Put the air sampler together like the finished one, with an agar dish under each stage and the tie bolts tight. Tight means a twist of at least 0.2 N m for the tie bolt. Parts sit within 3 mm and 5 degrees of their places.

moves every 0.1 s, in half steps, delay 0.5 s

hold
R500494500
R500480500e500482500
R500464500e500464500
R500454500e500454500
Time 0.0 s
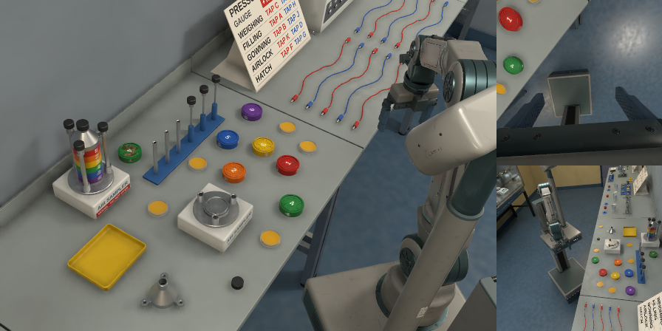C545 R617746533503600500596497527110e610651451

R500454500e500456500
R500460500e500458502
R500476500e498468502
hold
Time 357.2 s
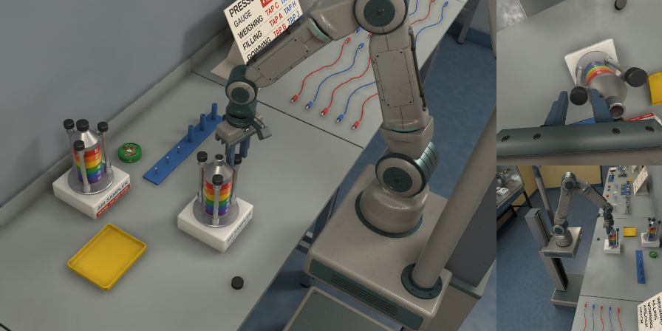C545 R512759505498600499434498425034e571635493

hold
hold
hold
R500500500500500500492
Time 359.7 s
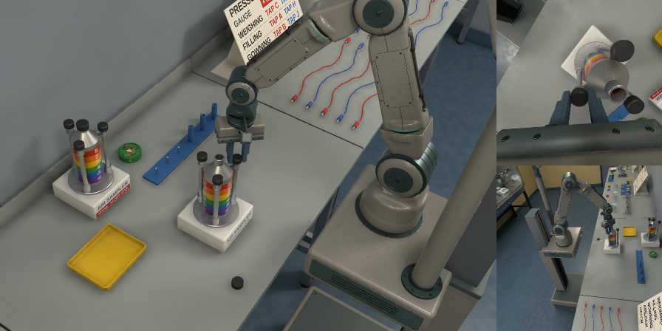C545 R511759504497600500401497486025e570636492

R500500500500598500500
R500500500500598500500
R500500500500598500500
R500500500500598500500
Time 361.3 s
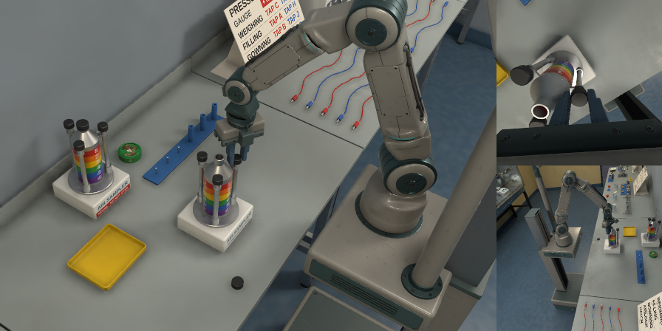C545 R510759507503600500593497537025e566636479

R500500500500530500500
hold
hold
R500500500500514500500
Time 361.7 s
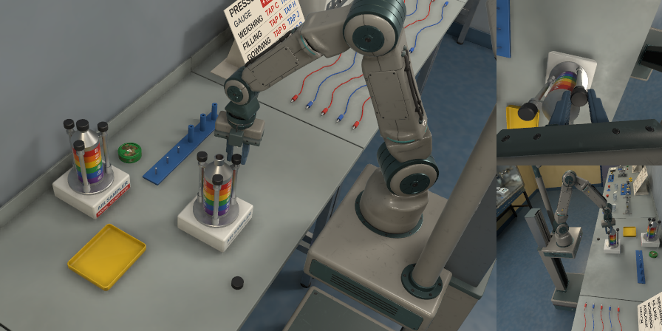C545 R511759507502600498595497468025e565636475

R500500500500532500500e493502485
R500500500500550500500
R500500500500562500500
R500498500500570500500
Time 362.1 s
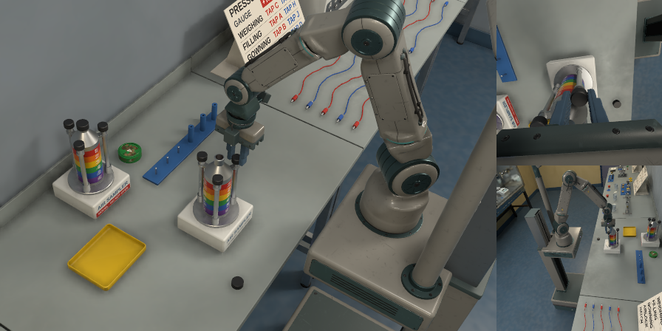C545 R512759507502600498583497444025e564637474

R500498500500572500500
R500498500500570500500
R500498500500568500500
R498498500500556500500
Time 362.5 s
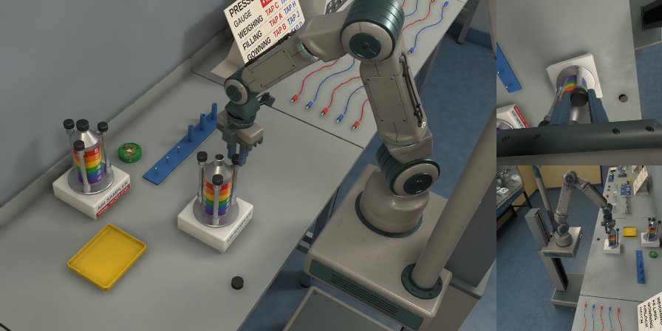C545 R512759507501600498569497428025e563637471

R498498500500540500500
R498498500500522500500
hold
hold
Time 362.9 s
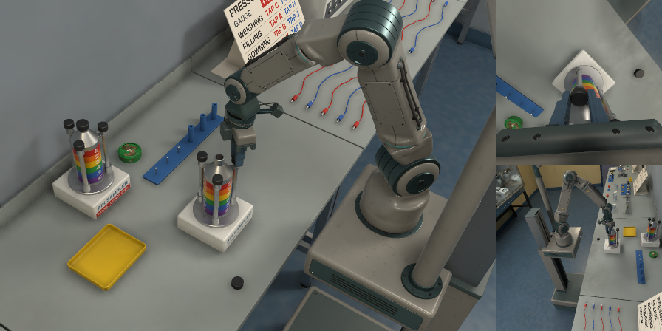C545 R512759506500600497524497403025e562638468

R498498500500512500500
R500498500500526500500
R500498500500540500500
R500498500500552500500
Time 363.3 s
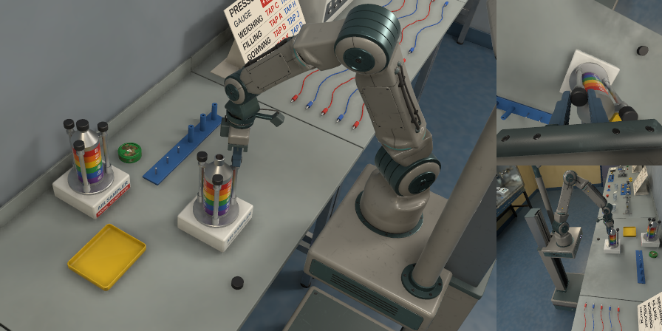C545 R512759506499600497493497400025e560639465

R500498500502558500500
R500498500502558500500e483518456
R500500500500558500500e471530436
R500500500500556500500e466540427
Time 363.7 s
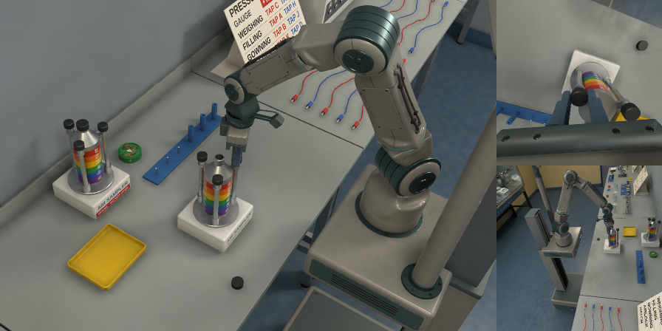C545 R512759505499600497483497401025e560639464

R500500500502546500500e469540436
R500500500502534500500e476534451
R500500500500518500500
R500500500500506500500
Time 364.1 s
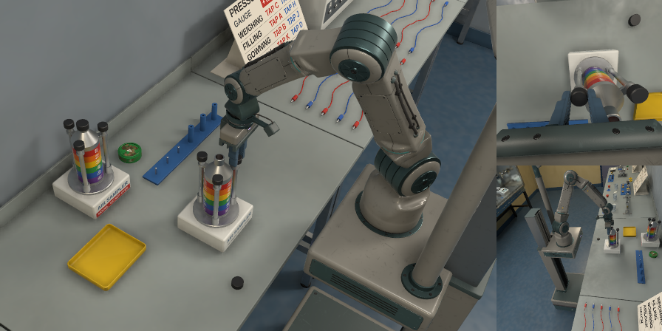C545 R512759505498600498446497416025e558641459

hold
hold
R500500500500500500490
hold
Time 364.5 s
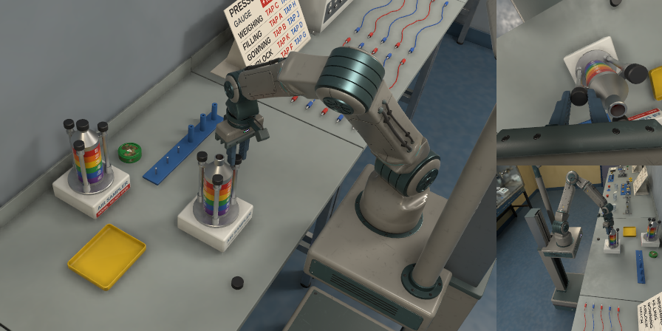C545 R512759505497600499421497439025e552649446

hold
hold
R500500500500504500500e494512487
R500500500500512500500e483526470
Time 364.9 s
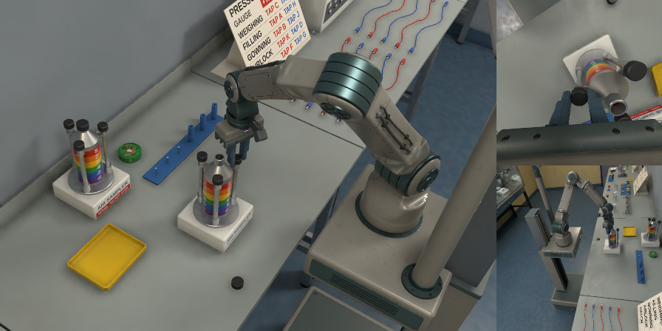C545 R512759505497600499419497441025e551649445

R502500500500522500500e467552447
R502500502500532498500e449590421
R502500500500532498500e442614416
R500500500502526500500e446616430
R500500500502516500500e464586453
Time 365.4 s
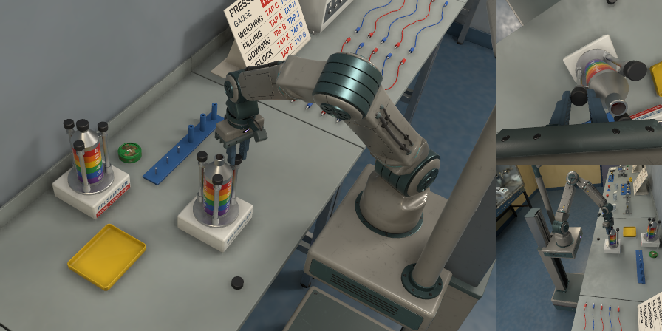C545 R512759505497600499418497442025e551650444

R500500500502508500500
hold
hold
R500498500500500500514
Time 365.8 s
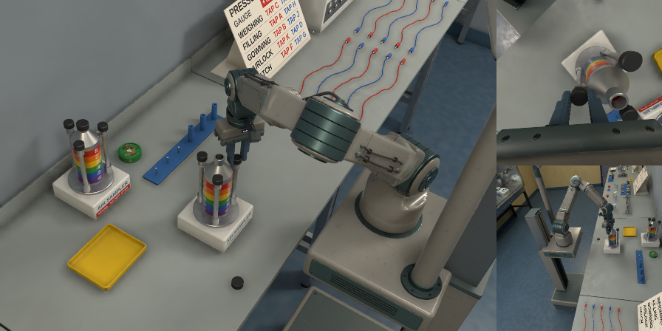C545 R512759504497600499409497459025e542666430

R500496500500500500509
hold
R500500500500496500500
R500500500500480500500e500500500
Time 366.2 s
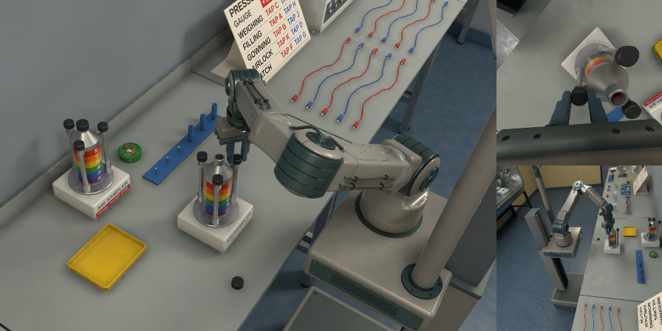C545 R511759504497600500406497466025e537677425

R500500502500458500500
R500500502502432500500
R500500502502412500500
R502500500500404500500
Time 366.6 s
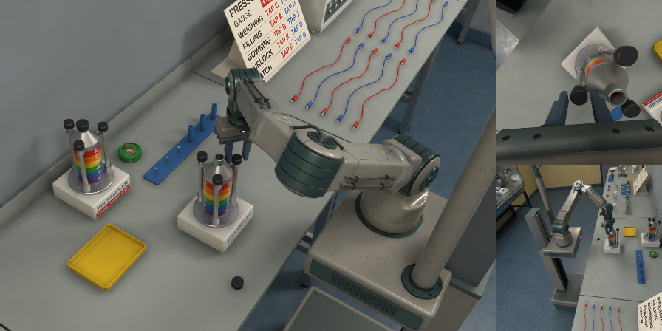C545 R511759504497600500406497466034e537677425

R500500500500402500500
R500498500500402500500e518460525
R500498500500402500500
R500500500500400500500
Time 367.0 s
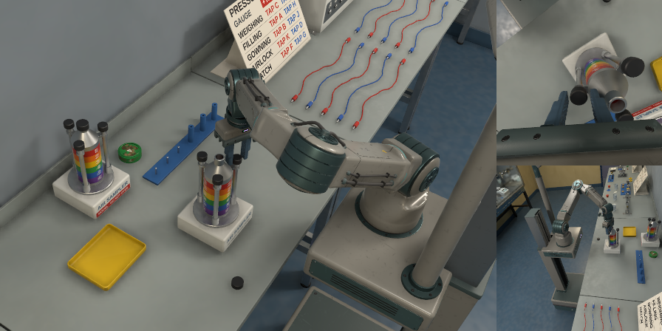C545 R512759505497600499420497440034e538674426

R500500500500400500500
R500498500500402500500
R502498500500402500500e522464535
R500500500500402500500
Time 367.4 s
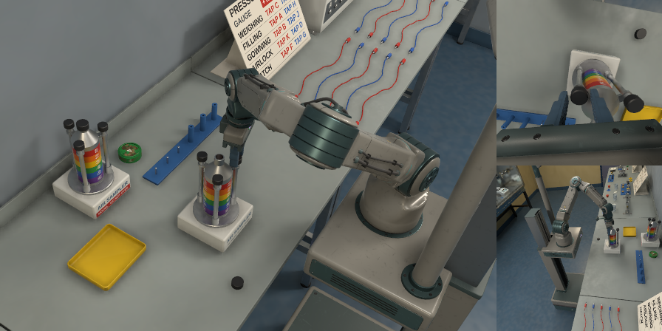C545 R512759505499600498479497402034e543665431

R500500500500402500500
R500500500500402500500
R502500502500402500500
R500498500500400500500e521474539
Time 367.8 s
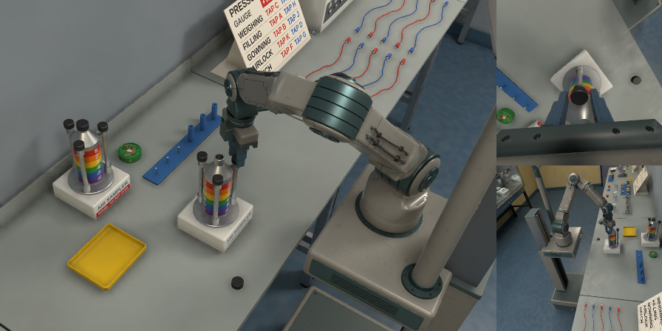C545 R512759506500600497550498413034e548655439

R500498500500400500500
R500500500500402500500
R502500502500402500500
R500498502500402500500
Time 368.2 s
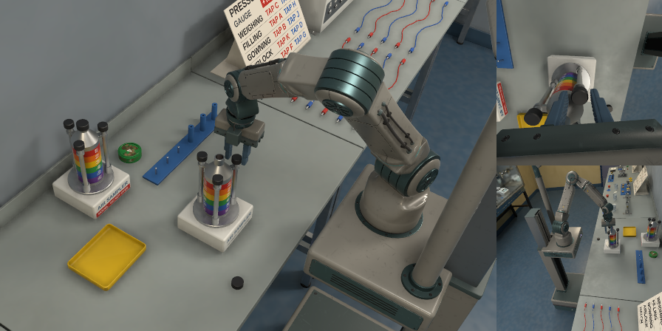C545 R511759507502600499595498469034e553648447

R500498500500406500500e513488528
R500500500500422500500
R500502498500444500496
R500502500500470500500
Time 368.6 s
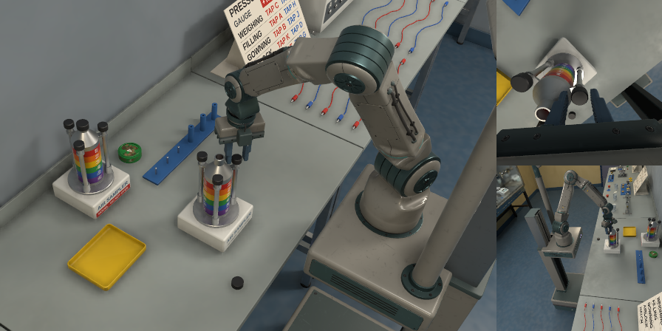C545 R510759507502600500592498540034e557642456

R500502500
R500504500
hold
hold
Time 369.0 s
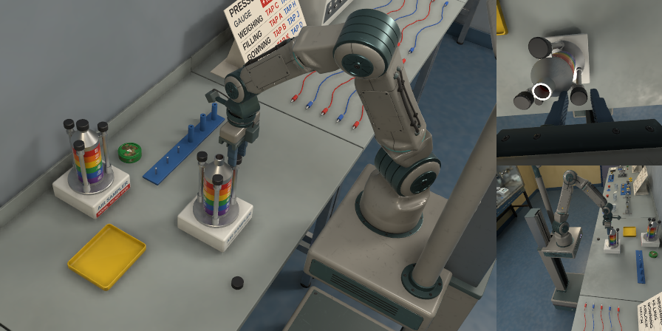C545 R510759506502600502547498588034e560639463

R500500500500500500470
hold
hold
hold
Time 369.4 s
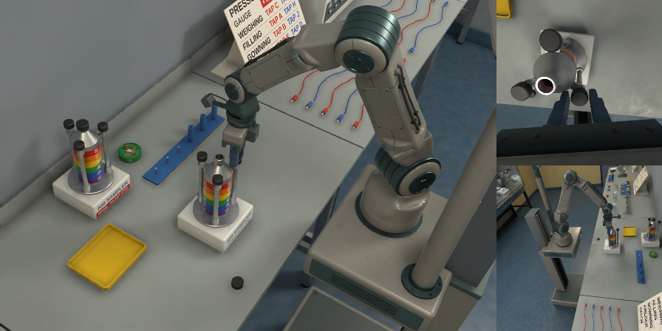C545 R510759506501600502534498594030e560639464

hold
hold
hold
hold
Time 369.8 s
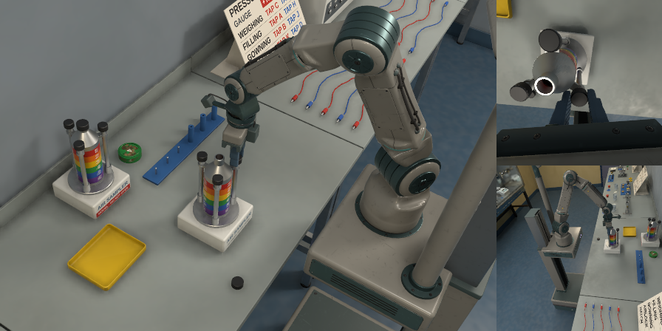C545 R510759506501600502535498594025e560639464

R500500500500514500500
R500500500500530500500
R500500500500546500500
R500500500500558500500
R500500500500566500500e488512474
R500500500500566500500
R500500500500566500500
R500500500500564500500
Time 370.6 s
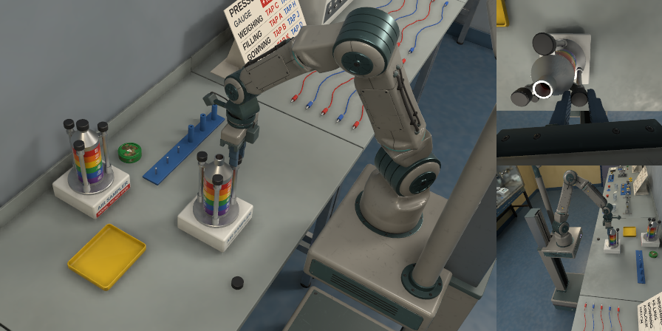C545 R510759506502600502548498588025e560639463

R500500500500552500500
R500500500500538500500
R500500500500522500500
hold
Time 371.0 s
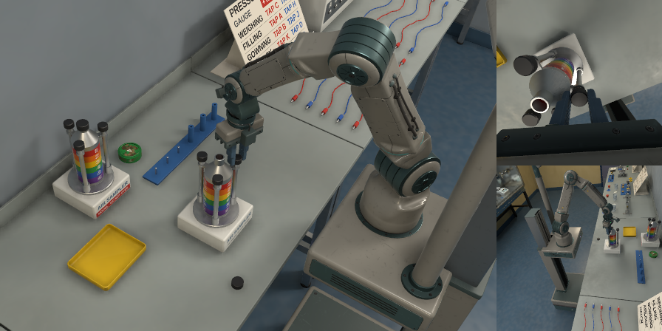C545 R510759507502600501582498557025e558641459

hold
R500500500500514500500e494508489
R500500500500530500500
R500500500500546500500
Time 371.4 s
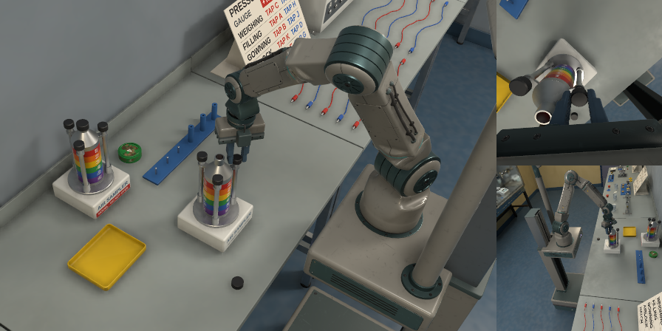C545 R511759507503600500597498525025e556643455

R500500500500558500500
R500500500500566500500
R500500500500566500500e482522466
R500500500500566500500
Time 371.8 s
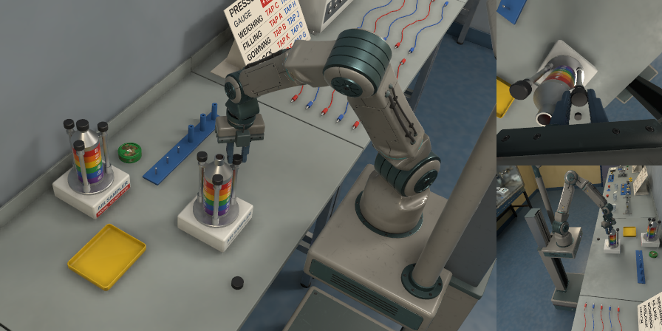C545 R511759507503600500598498517025e555644454

R500500500500564500500
R500500500500554500500
R500500500500538500500
R500500500500520500500
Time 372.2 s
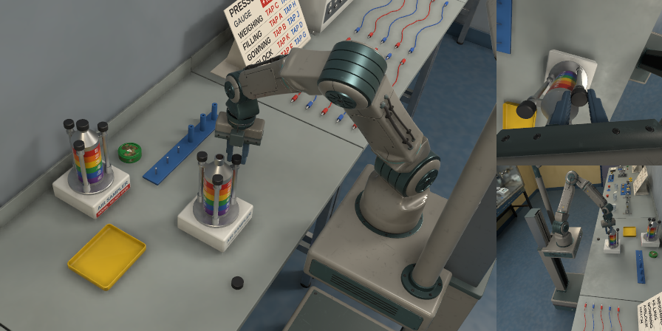C545 R511759507502600498597498475025e553647449

R500500500500508500500
hold
hold
R500500500500516500500
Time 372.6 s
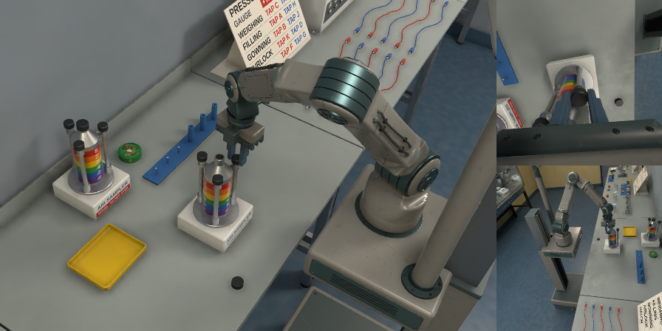C545 R512759507501600498578497437025e550651443

R500500500500534500500
R500500500500552500500e486526474
R500500500500566500500
R500500500500574500500
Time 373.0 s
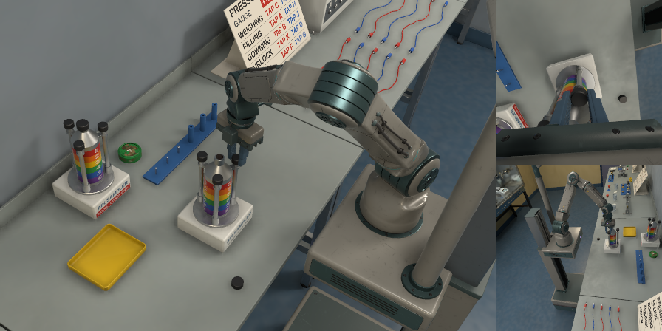C545 R512759507501600497574497433025e549652442

R500500500500576500500
R500500500500576500500
R500500500502576500500e481538471
R500500500502576500500
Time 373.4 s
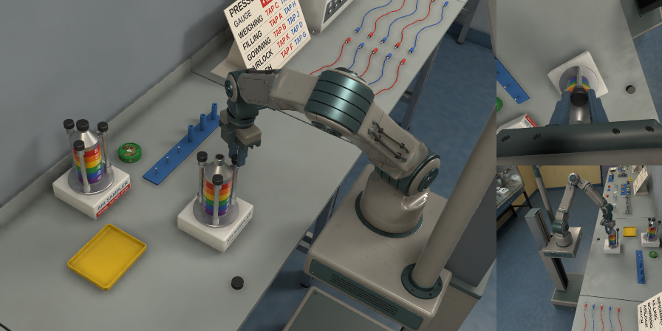C545 R512759506500600497552497415025e548655439

R500500500500574500500
R500500500500560500500
R500500500500544500500
R502500500500524500500
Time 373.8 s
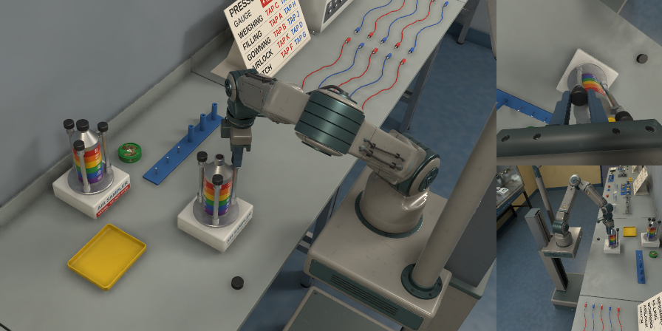C545 R512759506499600497500497400025e544661434

R502500500500510500500
hold
hold
R502500500500500498514
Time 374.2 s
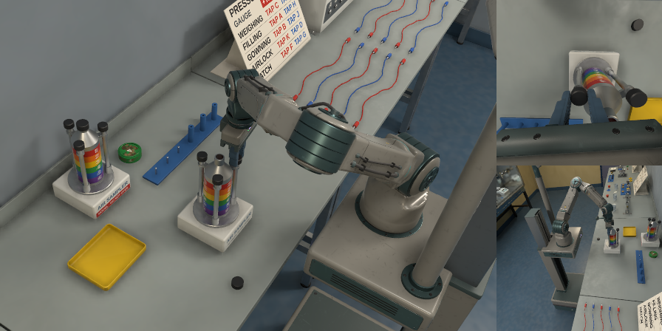C545 R512759505498600498455497411025e541667429

R502500500500500498505e497508496
R500500500
hold
R500498502500498500500
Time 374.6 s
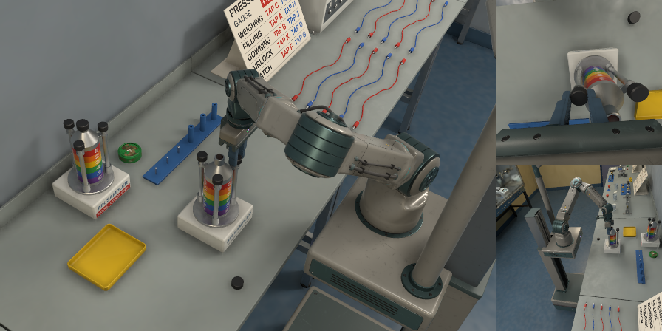C545 R512759505497600498448497414025e541669428

R500496502500490500500
R500494500500478500500
R500492500500466500500
R500488500500454500505
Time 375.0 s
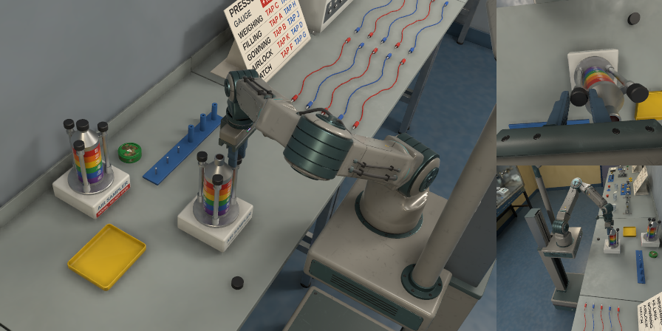C545 R512759505498600498448498414030e540670428

R500484500500444500500
R500484500500436500500e519466517
R500484500500432500500
R500484500500432500500
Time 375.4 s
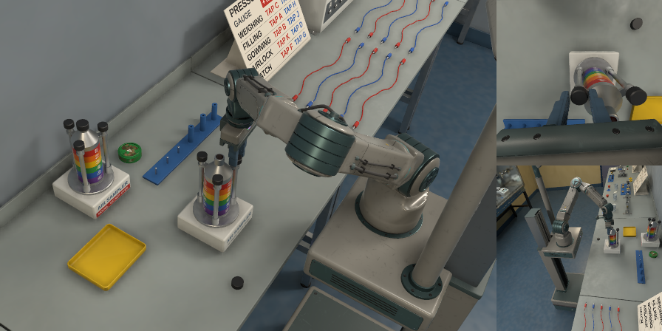C545 R512759505499600498458498409030e541668429

R500482500498434500500
R502482500498434500500e526468522
R500482500500432500500
R500484500500432500500
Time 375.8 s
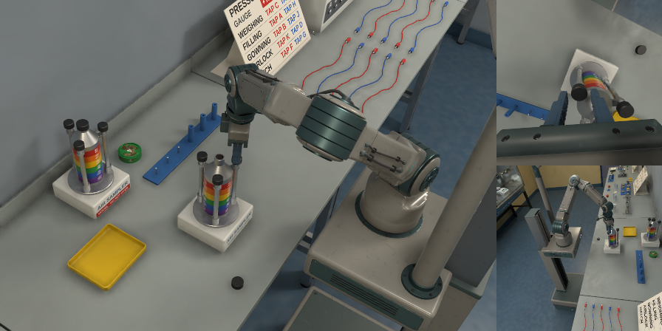C545 R512755506500600498500498400035e545662432

R500484500500434500500
R498484500500434500500
R494486501500432500500
R492490499500432500500
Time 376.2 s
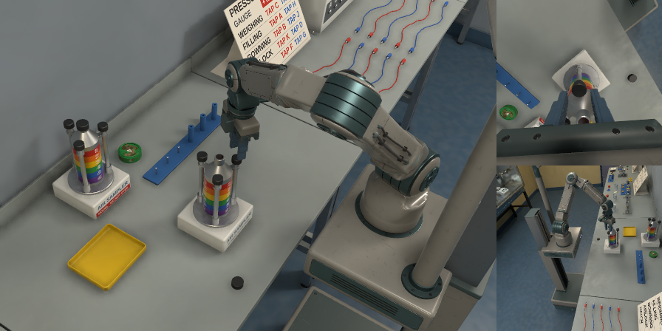C545 R512752506501600497548497412035e550654437

R490496502500432500500e513482528
R488498502500432500500
R486500500500432500500
R484500501500432500500
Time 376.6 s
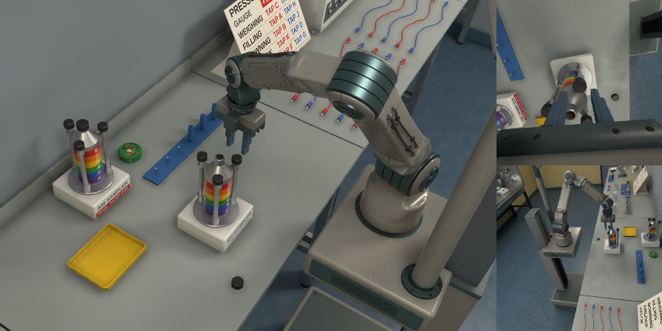C545 R511748507502600498584497446035e556647443

R486500502500432500500
R486498500500432500500e502494524
R486500500500432500500
R484500499500432500500
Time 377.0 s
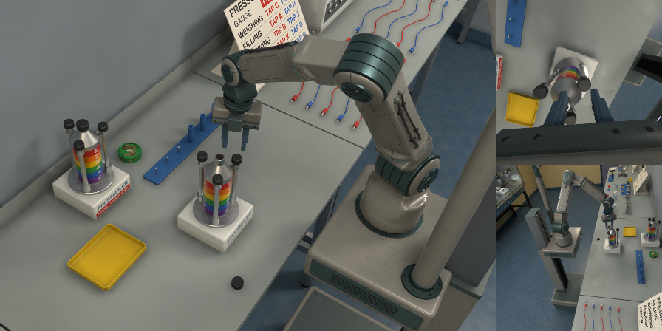C545 R508748507503600499600497494035e559643449

R484500501500432500500
R486500502500432500500
R486500502498432500500e497498517
R486500500500432500500
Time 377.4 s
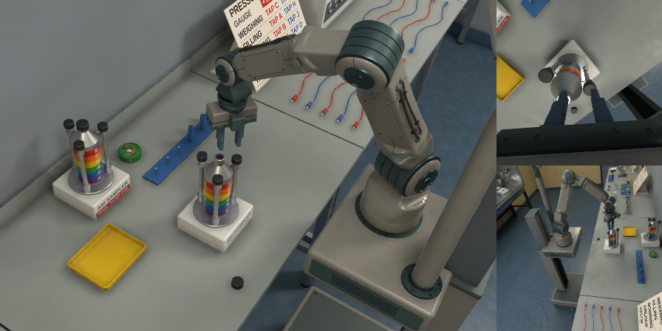C545 R505748507503600501590497543035e560641456

R486500498500434500500
R486498500500434500500
R486498502500432500500
R484500501500432500500
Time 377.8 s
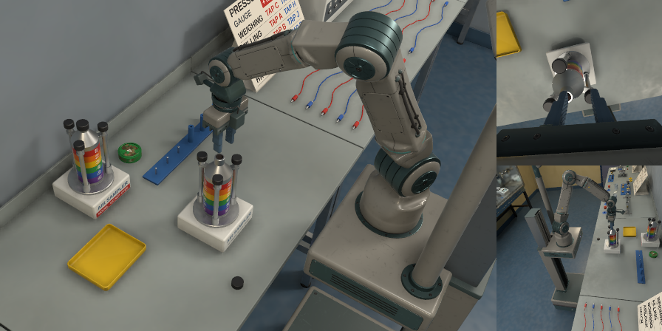C545 R501748507502600502558497582035e560640461

R484502501500432500500
R486500502500432500500
R486500500500432500500e494502511
R486500500500432500500
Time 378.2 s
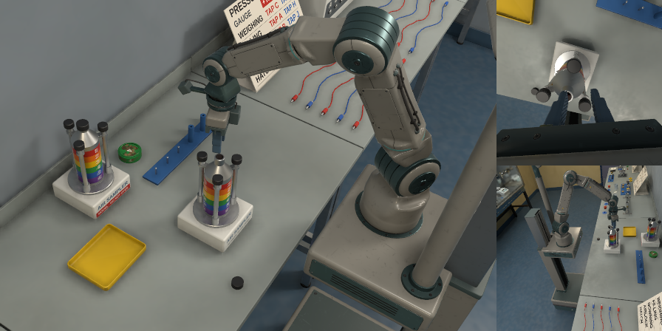C545 R497747506501600503512497599035e560639464

R486500500500432500500
R486500502500432500500
R486498500500432500500
R484500499500432500500
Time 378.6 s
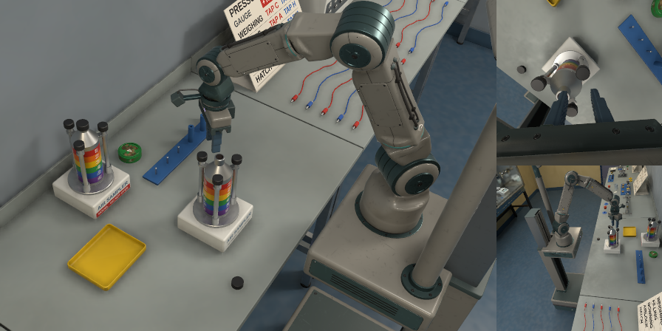C545 R494748506500600503462497592035e559639469

R486502500500432500500e494504511
R490504502498432500500
R492508501498432500500
R496512501500432500500
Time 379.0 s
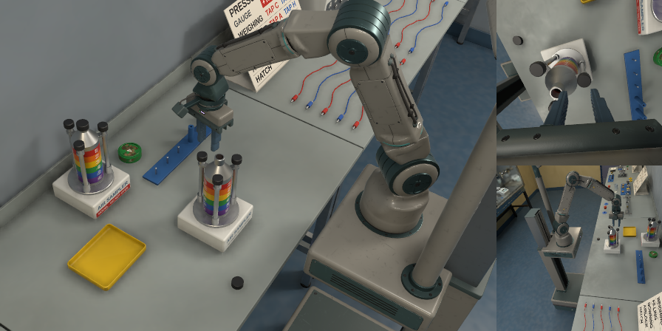C545 R492748505499600503422498562035e558640472

R498516500500432502500
R500518500500432502500
R502518500500434500500e496502511
R500518500500434500500
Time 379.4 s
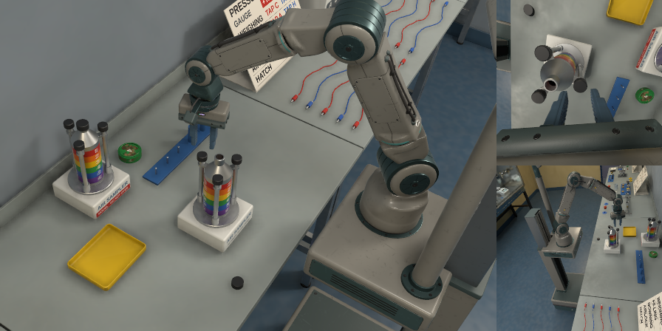C545 R489748505498600501401498516035e557640475

R500516498500432500500
R500516502500434500500
R500516502500440500500
R500516500500446500500
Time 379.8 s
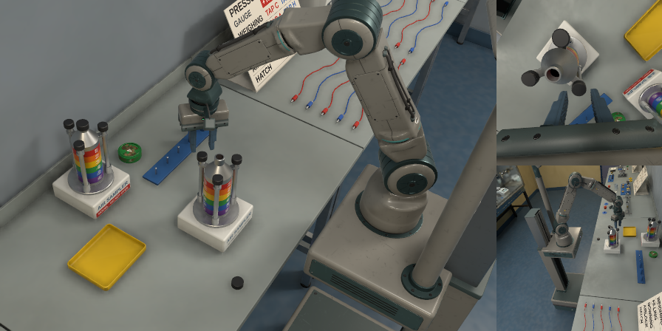C545 R490752505497600500406497467035e556641479

R502512498500452500500
R502508500500460500500e505502530
R500508502500470500500e506502539
R499506504498478500500e506502539
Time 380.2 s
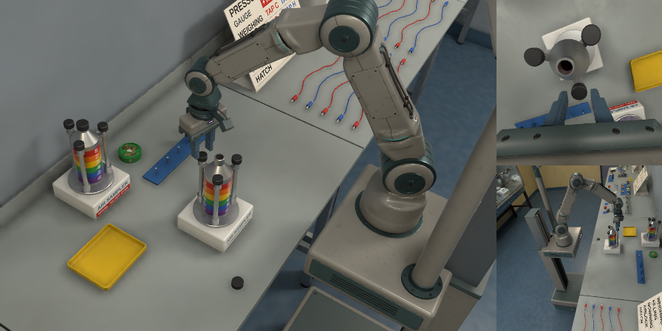C545 R490755506498600499432498426035e555642482

hold
R500500498500496500500
hold
hold
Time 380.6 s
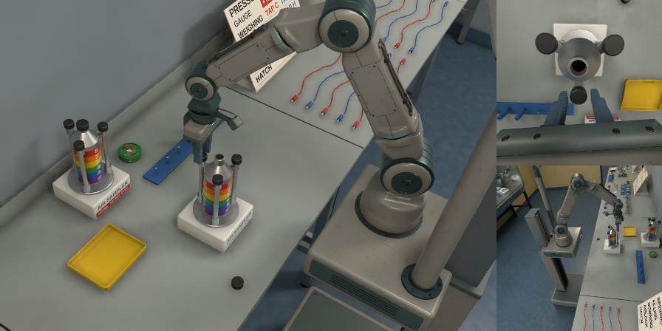C545 R491758506499600498460498408035e555642486

R500500502500502500495e504500510
R502502502
R502504500
Re502502510
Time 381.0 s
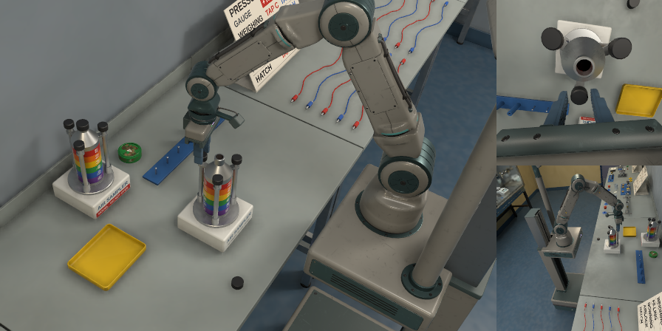C545 R490759506499600498468497405035e555643491

hold
R500500502
hold
R498500500500500500470
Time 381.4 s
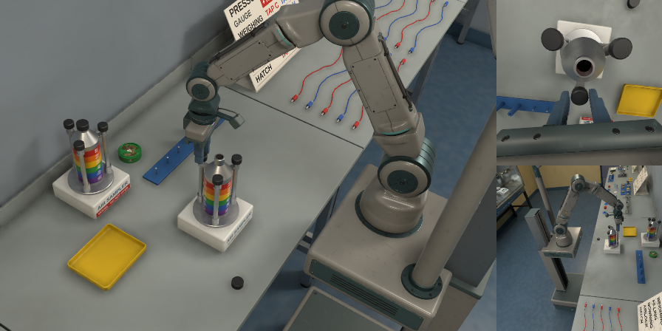C545 R491759506499600498467498406030e556643492

R500500500
hold
hold
hold
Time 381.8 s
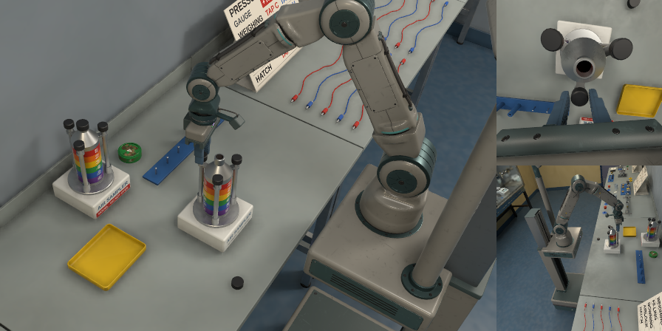C545 R491759506499600498467498406030e556643494

hold
hold
hold
hold
